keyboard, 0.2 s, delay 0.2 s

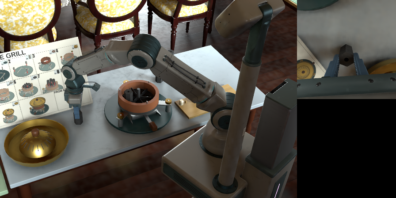R -261 1205 1370, 0 100 0, 4 0 -100, 32. Base. Camera 1259, 2 63 77, 100 -3 0

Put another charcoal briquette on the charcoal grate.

> r16 x5
